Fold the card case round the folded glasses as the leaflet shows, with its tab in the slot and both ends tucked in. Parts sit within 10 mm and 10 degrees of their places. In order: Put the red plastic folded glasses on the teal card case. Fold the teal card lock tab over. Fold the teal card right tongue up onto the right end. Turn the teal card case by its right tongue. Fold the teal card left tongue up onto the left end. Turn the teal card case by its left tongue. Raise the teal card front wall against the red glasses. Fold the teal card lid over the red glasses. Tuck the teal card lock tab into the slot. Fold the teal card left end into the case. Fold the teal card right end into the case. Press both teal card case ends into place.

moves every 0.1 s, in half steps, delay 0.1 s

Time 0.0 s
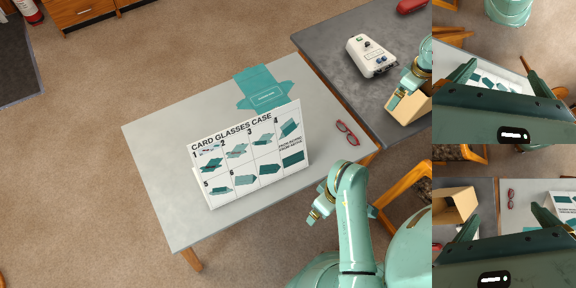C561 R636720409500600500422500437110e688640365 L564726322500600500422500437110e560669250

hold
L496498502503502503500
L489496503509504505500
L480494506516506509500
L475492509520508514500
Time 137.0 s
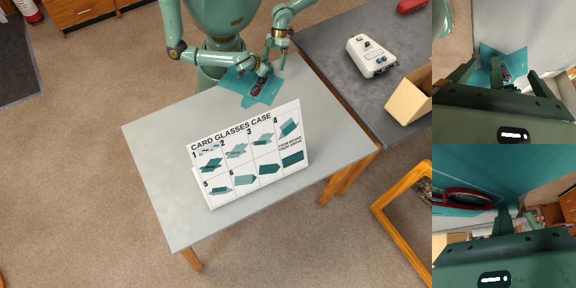C561 R547795511563568537449501586000e443758510 L548788507485586452548464420110e605742587

L503512497514500508500
L501510496513500510500
L501508496512500508500
L504508496510500507500
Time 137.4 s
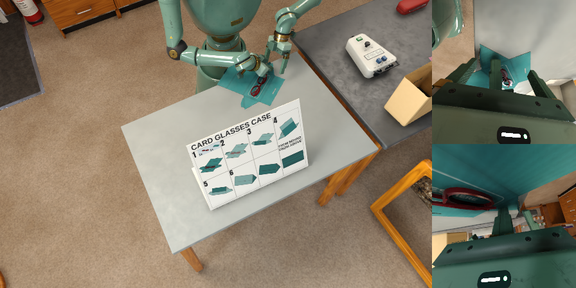C561 R547795511563568537449501586000e443758510 L549791507480590461550475417110e606741584

L506506494509500505500
L504506493510500504500
L504504493510500504500
L504504493509500505500
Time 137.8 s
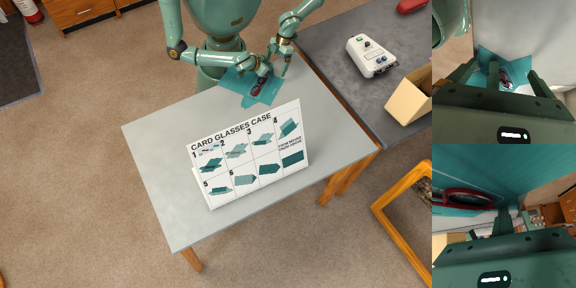C561 R547795511563568537449501586000e443758510 L549792505476592467551483415110e606740581

L504506493506500506500
L504506493503500503500
L506504494
L506504494
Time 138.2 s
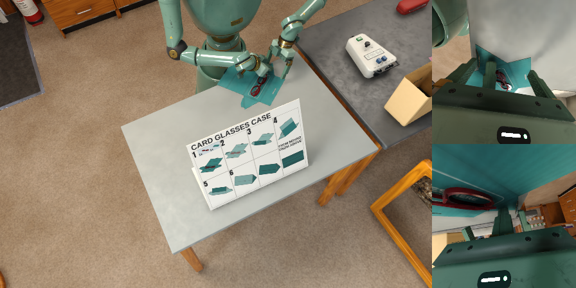C561 R547795511563568537449501586000e443758510 L550793504473592471551488415110e606740579

L506506494
L504506493
L503504494
L503504497
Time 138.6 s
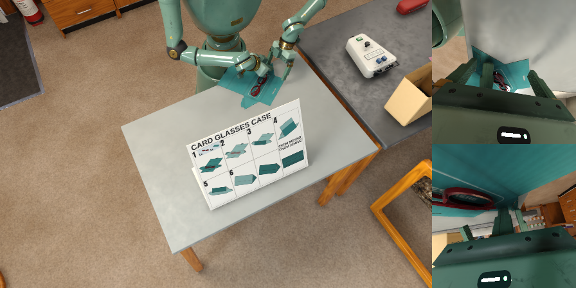C561 R547795511563568537449501586000e443758510 L551794503474592471551488415110e606740579

L501504499
hold
hold
L499500501
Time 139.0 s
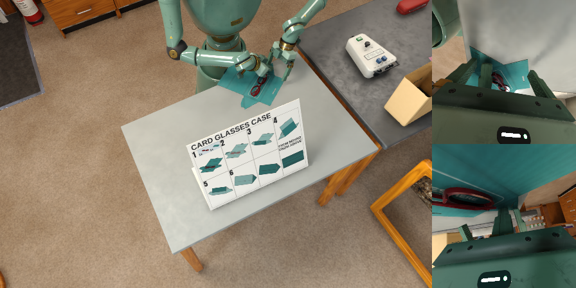C561 R547795511563568537449501586000e443758510 L551794503473592471551488415110e606740579

L497496503500500500500
L497492506503500500500
L496490507504500501500
L493490513507500504500
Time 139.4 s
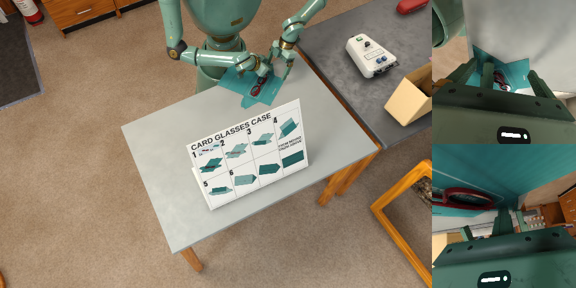C561 R547795511563568537449501586000e443758510 L551793504473592473551490415110e607740578

L491490516510500507500
L492492512510500507500
L496496507507500504500
hold
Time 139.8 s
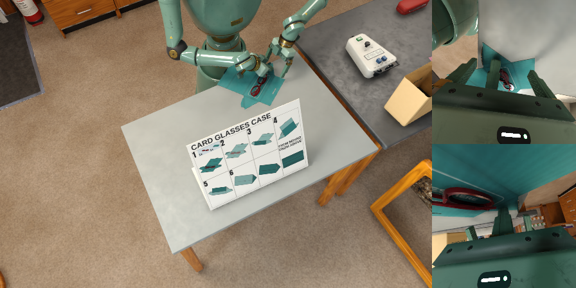C561 R547795511563568537449501586000e443758510 L549791507469593479552498414110e608739578

L500500500501500501500
hold
hold
R497514500
R497510500
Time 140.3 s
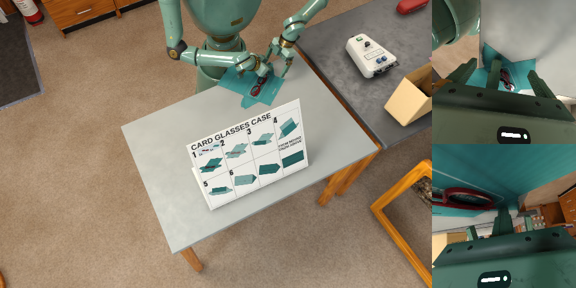C561 R547795511563568537449501586000e443758510 L549791507469593479552498414110e608739577

R497506500
R496500499
R491492497
R487482493
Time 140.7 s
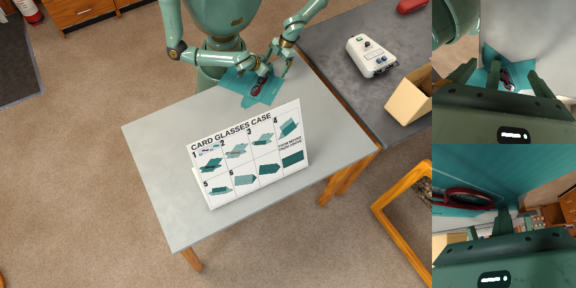C561 R547795511562569537449500586000e442758509 L549791507469593479552498414110e608739577

R483474489
R477470486500500500540 L499500501501500499460
R470472488496502502540 L496502507504500496460
R464476488489506503540 L493502513507500490460
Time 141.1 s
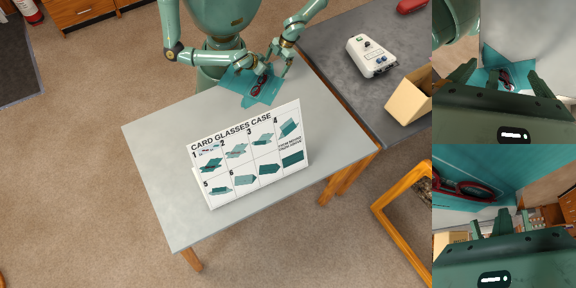C561 R541789508562570535450501586028e438756506 L549791507470593481551499414080e607739577

R456478486482508508540 L492500520511500483460
R450478483478508509540e459496502 L492502526515500478460
R449478484476510508540 L491502527516500477485
R449478484475510506530 L489500529515500476500
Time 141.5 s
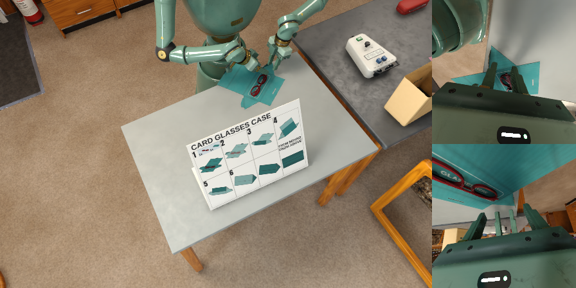C561 R532785505560577522454511588095e428755507 L547792511482598488551499414026e605739571

R450480486473510508500 L488500530515500476500
R450480486475512509500 L489502529516500477500
R449478484475512509500 L493504519511500486500
R450476483475510509500 L497506509504500493500
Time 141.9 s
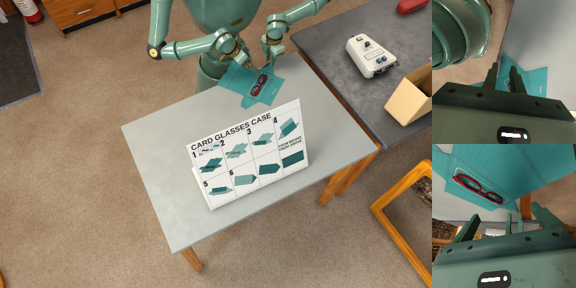C561 R521780501557582501461526588110e420753508 L545792517499600499551500414026e602739563

R450476486475510509500 L497510503
R452478487476510508500 L499514501
R463484490480508506500 L500516500
R474490492487506505500 L500516500
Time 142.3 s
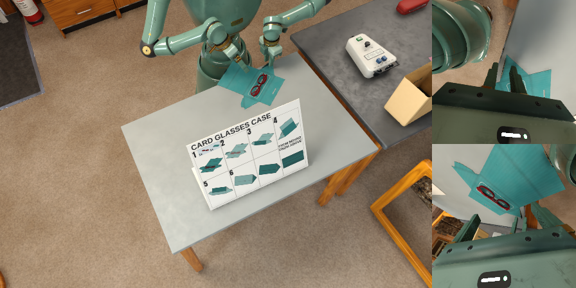C561 R511774498551584482466540585110e414751510 L545795518501600500551500414026e601740563

R487494496494504503500 L500512500
L500506500
hold
hold
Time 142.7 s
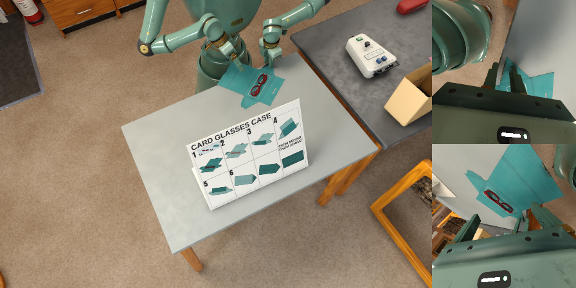C561 R508773497550584477467543584110e413751511 L545797518500600500551500414026e600741564

L500500500500500500474
hold
hold
hold
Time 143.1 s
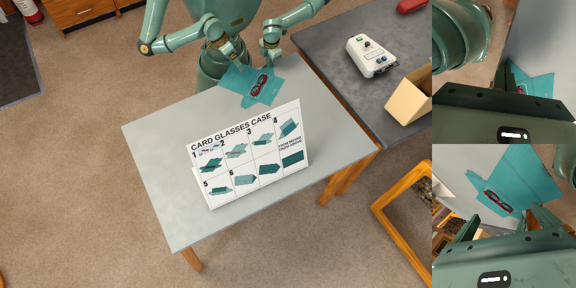C561 R508773497549584477467542584110e413751511 L545797518500600500551500414000e600741564

hold
hold
L504500498500504500500
L510500495500508500500
L518500492500514500500
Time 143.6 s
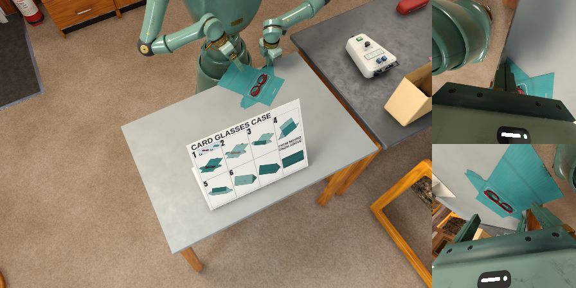C561 R508773497549584477467542584110e413751511 L546797517500600500549500413000e601740564

L522498491500518500500
L522500488500520500500
L522500485500520500500
L524500484500520500500
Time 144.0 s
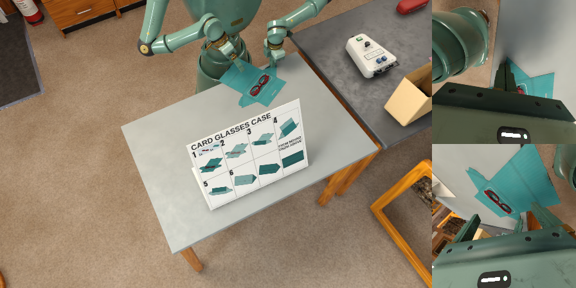C561 R508773497549584477467542584110e413751511 L550797515500600500537500407000e603738564

L524500484500520500500
L522500485500520500500
L522498485500518500500
L521498484500518500500
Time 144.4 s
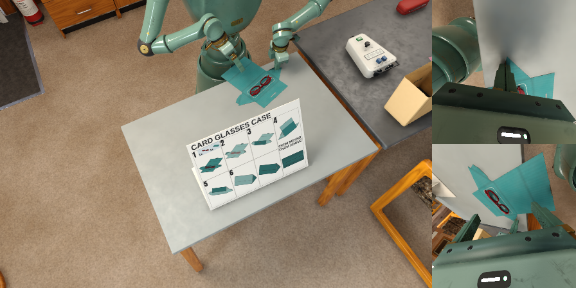C561 R508773497549584477467542584110e413751511 L555797512500600500523500403000e605737564

L519500483500520500500
L519500483500520500500
L519498483499520499500
L518498481499520499500
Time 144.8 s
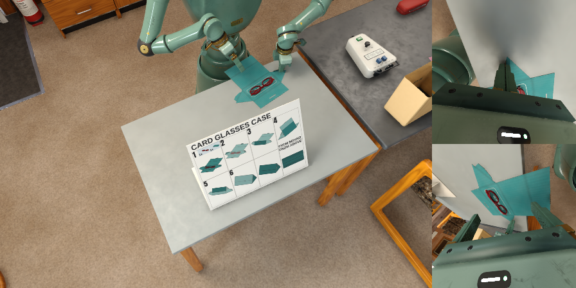C561 R508773497549584477467542584110e413751511 L560797507500600500506500400000e606735562

L515500481499518501500
L514500483499518501500
L514500485500520500500
L511500486500520500500
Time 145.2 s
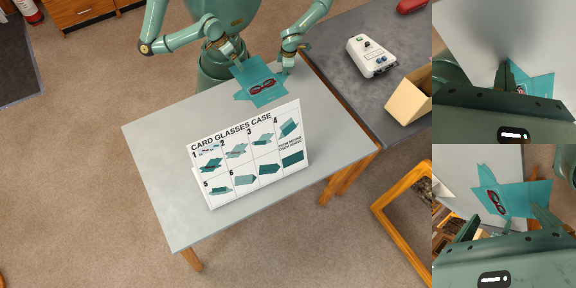C561 R508773497549584477467542584110e413751511 L563797504500600500493500400000e606734561

L508498488500520500500
L508498488500520500500
L507498487500518500500
L507498487500520500500
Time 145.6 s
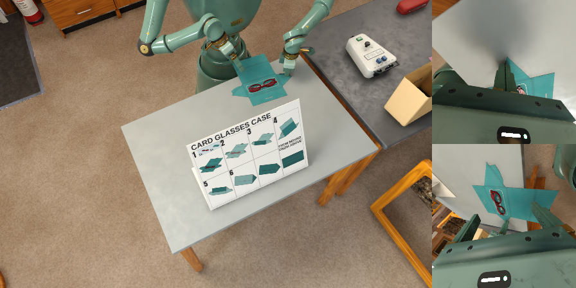C561 R508773497549584477467542584110e413751511 L565797501500600500478500402000e606733559

L507498487499520499500
L505500489499520499500
L505500489500520500500
L505500486500518500500
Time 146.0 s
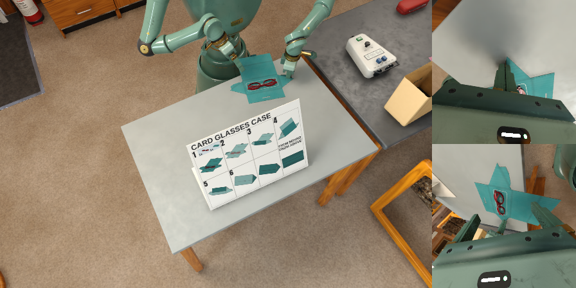C561 R508773497549584477467542584110e413751511 L566797498500600500461500408000e605733558

L504498484500518500500
L502498486500520500500
L503500489499520501500
L501500487499520501500
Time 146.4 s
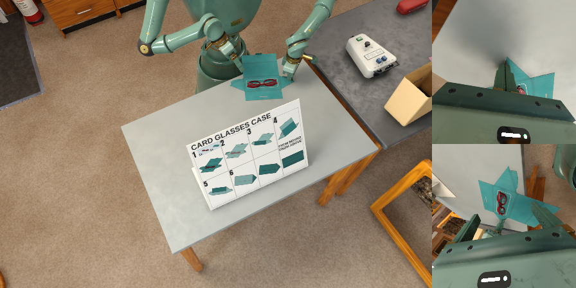C561 R508773497549584477467542584110e413751511 L567797495500600500450500414000e605732556

L500500489500518500500
L498500490500514500500
L500498492500510500500
hold
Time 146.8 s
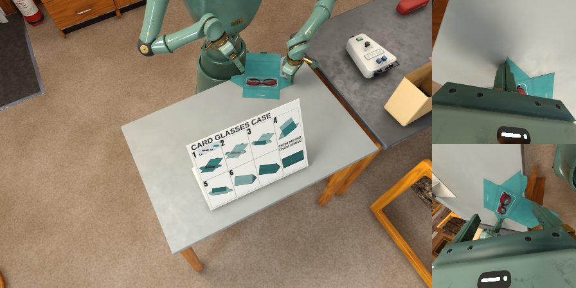C561 R508773497549584477467542584110e413751511 L567797492500600500439500420000e604732554

hold
hold
L499500501500500500522
hold
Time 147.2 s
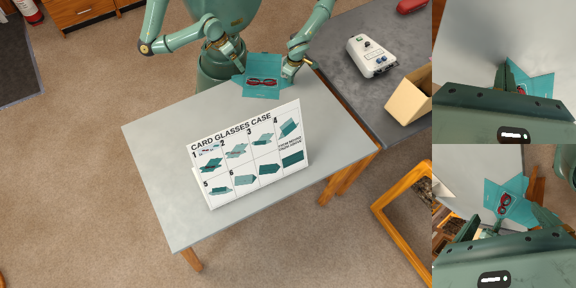C561 R508773497549584477467542584110e413751511 L567797492500600500438500421021e603732554

hold
hold
hold
hold
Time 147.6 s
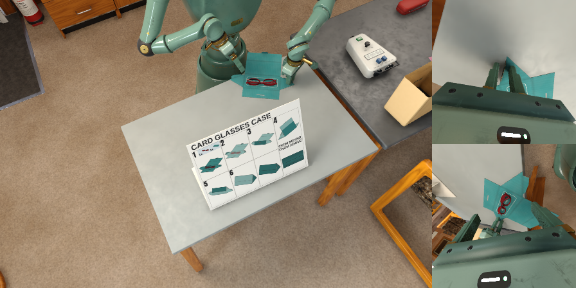C561 R508773497549584477467542584110e413751511 L567797492500600500438500421022e603732554

L500492500
L500486500
L501482499
L500478500500500500478
L496474502499498501500
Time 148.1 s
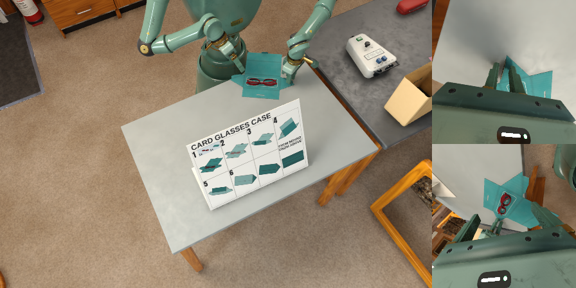C561 R508773497549584477467542584110e413751511 L567793492500600500438500421008e605730553

L492472503499494504500
L480472503497486509500
L468472502496478513500
L462472502496476516500
